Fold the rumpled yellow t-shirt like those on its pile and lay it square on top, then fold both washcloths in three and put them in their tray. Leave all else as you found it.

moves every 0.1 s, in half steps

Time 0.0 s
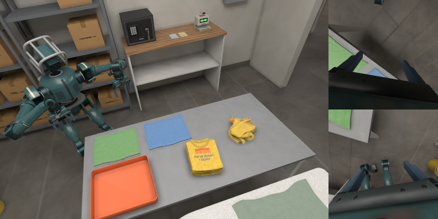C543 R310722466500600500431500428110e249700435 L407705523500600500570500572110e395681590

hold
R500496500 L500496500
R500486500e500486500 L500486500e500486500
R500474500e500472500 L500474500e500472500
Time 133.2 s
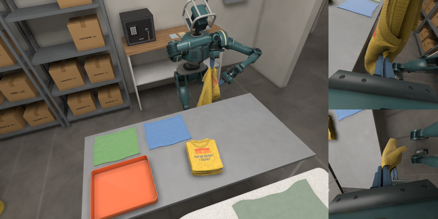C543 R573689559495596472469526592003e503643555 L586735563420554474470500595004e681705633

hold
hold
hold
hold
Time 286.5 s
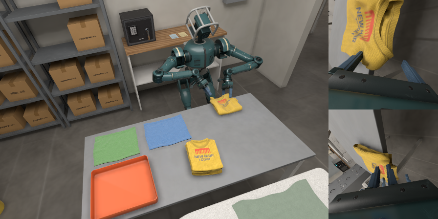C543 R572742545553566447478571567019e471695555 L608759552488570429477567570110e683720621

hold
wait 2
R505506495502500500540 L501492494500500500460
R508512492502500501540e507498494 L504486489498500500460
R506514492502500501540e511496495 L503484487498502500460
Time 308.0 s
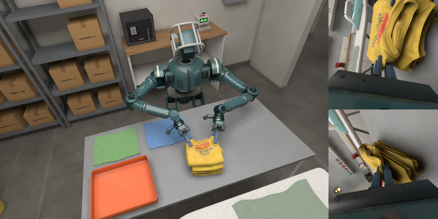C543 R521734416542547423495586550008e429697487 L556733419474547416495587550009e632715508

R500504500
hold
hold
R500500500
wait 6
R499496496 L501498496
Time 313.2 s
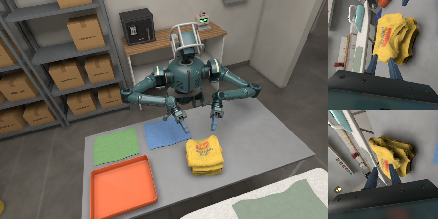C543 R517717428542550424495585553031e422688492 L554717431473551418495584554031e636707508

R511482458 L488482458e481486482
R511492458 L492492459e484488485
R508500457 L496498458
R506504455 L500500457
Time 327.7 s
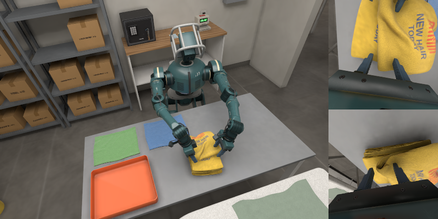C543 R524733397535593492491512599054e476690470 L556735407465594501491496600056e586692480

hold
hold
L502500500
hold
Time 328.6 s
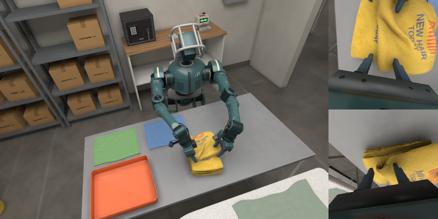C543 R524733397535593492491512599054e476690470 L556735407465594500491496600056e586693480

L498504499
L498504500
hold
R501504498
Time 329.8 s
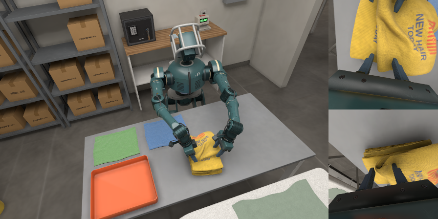C543 R524733397535593492491512599044e475690470 L556736407465594501491496600047e585693480

R500502498500500500460 L500502498498500500460
R501502498500500500490 L501502498498500500490
R500502498500500500490 L501502498500500500490
R500502500500500498490 L500504498500500500490
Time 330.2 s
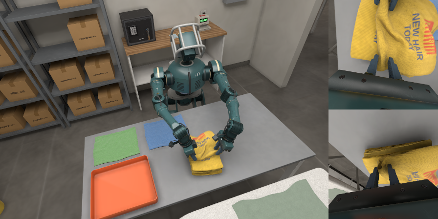C543 R524733397535593492491512599022e476690470 L556735407465594500491496600028e585693480

R500502500500500498490 L500502500500500500490
R501502498500500500492 L500504500500500500490
R502504500500500502494 L500502500500500500490
R500502500 L500502500500500500490
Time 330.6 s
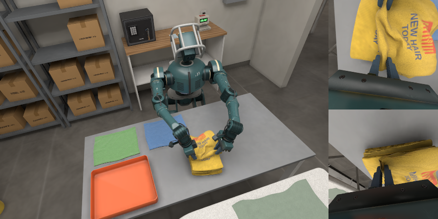C543 R524734397535593492491512599008e476690470 L556735407465594500491496600019e586693480

L500504498500500500491
L500504498500500500493
R501504498 L500504500500500498495
hold
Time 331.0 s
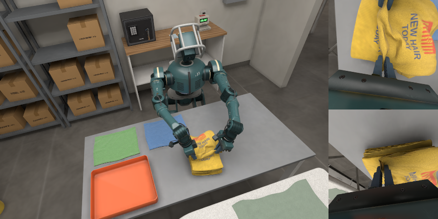C543 R524734397535593492491512599008e476690470 L556735407466594500491497600008e586693480

L500504500
R500502500
hold
hold
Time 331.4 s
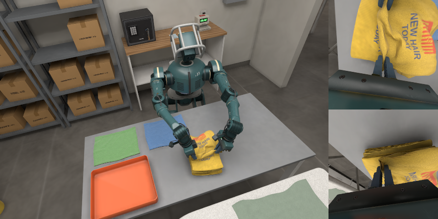C543 R525734397535593492491512599008e476690470 L556735407466594500491497600008e587693480

hold
R500504498
L500502498
hold
L498504500
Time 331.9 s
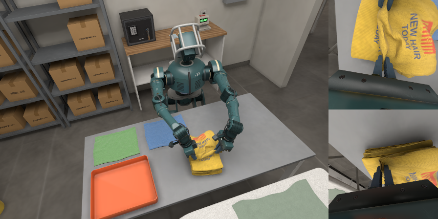C543 R524734397535593492491512599008e476690470 L556735407466594500491497600008e586693480

hold
hold
hold
R502504500 L500502500
hold
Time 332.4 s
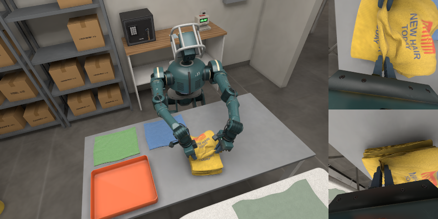C543 R525734397535593492491512599008e476690470 L556735407466594500491497600008e587693480

L500504498
R500502498
hold
L500502500
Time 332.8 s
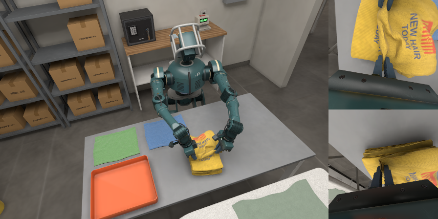C543 R525734397535593492491512599008e477690470 L556735407466594500491497600008e586693480

hold
hold
hold
R500504500
hold
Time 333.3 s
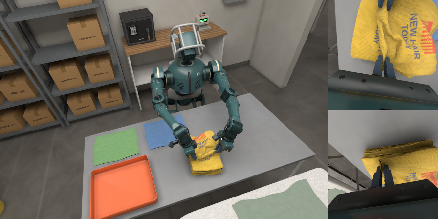C543 R525734397535593492491512599008e476690470 L556735407466594500491497600008e586693480

hold
L500504500
hold
hold
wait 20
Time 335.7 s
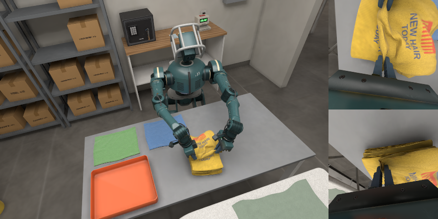C543 R525734397535593492491512599008e476690470 L556735407466594500491497600008e587693480

R500498498498500499500 L499496496498500500500
R499492496 L499488494496500501500
R499488496498500500500 L498480492494500499500
R501484496496500501500 L500476490492500500500
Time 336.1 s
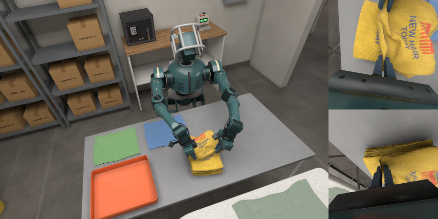C543 R525732397535593491491513599008e475690470 L555733406466594497491500600007e587692480

R498482492496500499500 L499476488492500500500
R498482490496500499500 L499478486490500500500
R500486490494500499500 L499484486487500499500
R498488490492500500500 L503490485487500499500
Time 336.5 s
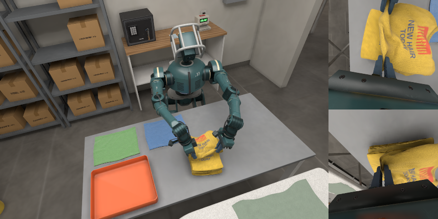C543 R524729395536593487491517598008e475688470 L555728403466594490491507599007e590691481

R495490487492500500500 L501494479487500499500
R494492485491500498500 L500496475487500499500
R498496482491500498500 L500496475485500499500
R495498479490502500500 L500496475485500499500
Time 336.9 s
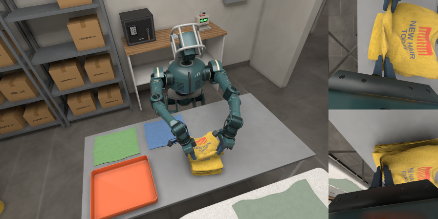C543 R523727391537591481491524597008e474687470 L556727398467592481491517598007e590690481

R497500480490500500500 L500498473485500499500
R495502481491500498500 L498500474487500499500
R496506482491500498500 L500504475487500499500
R497510486492500500500 L500508475487500499500
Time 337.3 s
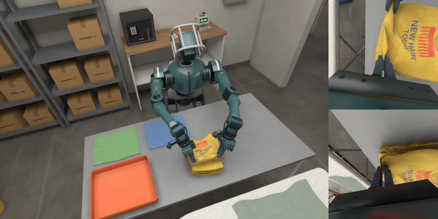C543 R522727387537589475491530595007e474688470 L556727392468590472492527596007e588691480

R497512488492500500500 L499512480489500498500
R495514489494500499500 L496512484491500498500
R496512491496500499500 L499512488492498500500
R501508494496500499500 L502510489494498499500
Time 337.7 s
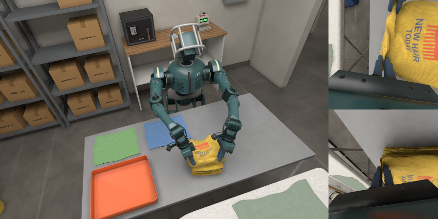C543 R522730385538588471491535593007e472690470 L555729389468588465491534594007e589693480

R501504498 L503504493
L499500496498500500500
hold
L500500500
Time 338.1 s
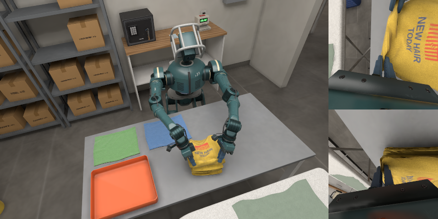C543 R522731385538587470491536593007e471690470 L555730388469588464491535593007e589693480

hold
hold
hold
R500504500 L500506500
R500508500500500502500 L500510500
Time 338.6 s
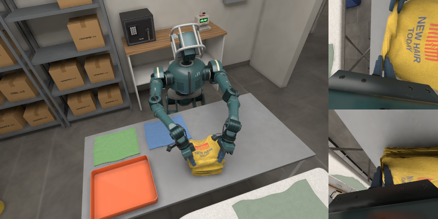C543 R522731385538587470491536593007e471691470 L555731388469588464491535593007e589693480

R500512500 L500514500
R500510500 L498514500500502498500
L498510500
hold
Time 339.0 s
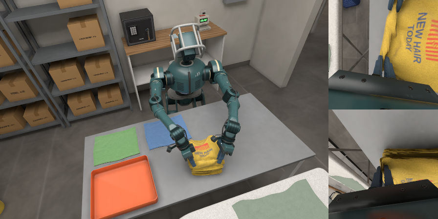C543 R522733385537588470491536593007e471691470 L555733388469588464492536593007e589695480

R500502500
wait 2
R500500500500502500538 L500498500500498502538
L501498498
R500498500 L501496498
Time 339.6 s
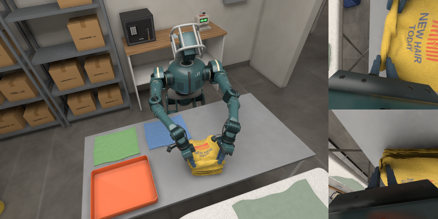C543 R522733385537588469492536593022e471691470 L555733388469588464491535593021e589695480

R500496500 L500492498
R498492500 L500490498498500500500
R498490499498500500500 L501486498
R495484497 L505482497
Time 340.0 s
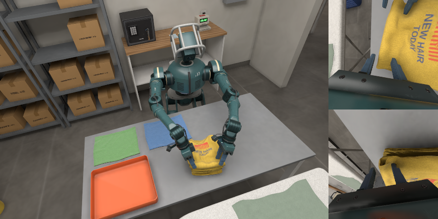C543 R522731384537588469492536593045e470690470 L556731387469587463491536593045e589693480

R493478496 L505476497498500499500
R493474497498500500500 L505476497
R494472499 L508476498
R492470500498500500500 L507472503498500500500
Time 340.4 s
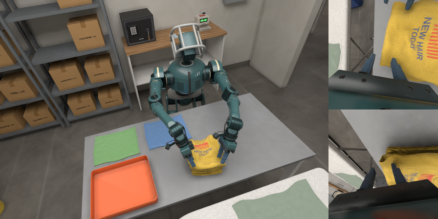C543 R520726384537587468492537592045e470688470 L557726387469587462491537592045e587690480

R490468502498500499500 L512468506
R487466507498500499500 L517466510498500500500
R486464511496500501500 L514464515496500499500
R484460512496500501500 L517460519
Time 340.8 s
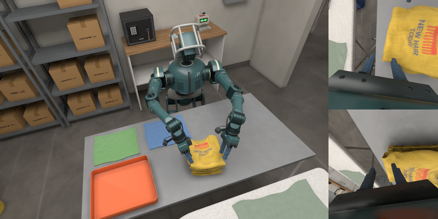C543 R517718385537586466492540591045e465684471 L560718389469586460491540591045e596689481

R482460512 L517460519498500500500
R488476509 L509474512
hold
hold
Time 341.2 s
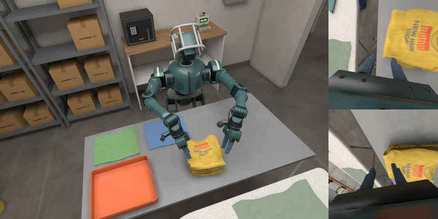C543 R515712387537586465492540591045e461682471 L562712392469586459491540591045e601687483

hold
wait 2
B500499500
B500495499
B500489497
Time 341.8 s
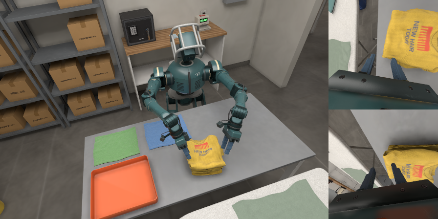C543 R515713387537586465492540591045e460682471 L562712392469586459491540591045e600687482

B499483496
B499478495
B499474494
B499471493
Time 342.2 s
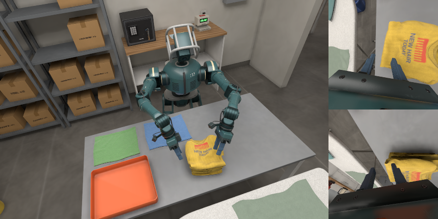C543 R502713387536586464493540591045e449682472 L549712390468586459493540591045e589687481

B499469493
B499467492
B499465492
B499465492
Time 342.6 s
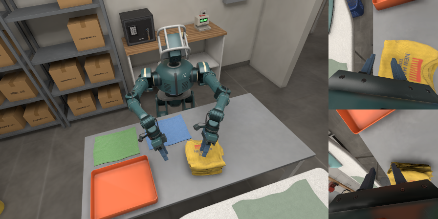C543 R486713387535586464495540591045e432682473 L533712389468586460495540591045e572687479

B498466492
B498468492
B499471493
B500474494
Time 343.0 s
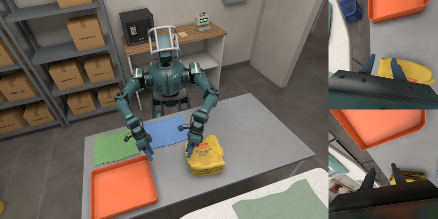C543 R464713387535586463498540591045e416682475 L511712389467586461497540591045e556687477

B499478495
B499483496
B500489497
B500494498
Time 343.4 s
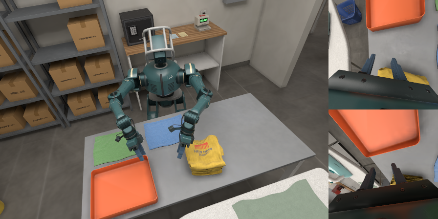C543 R454713387534586462499540591045e407682476 L501712388466586461498540591045e547687476

hold
hold
hold
hold
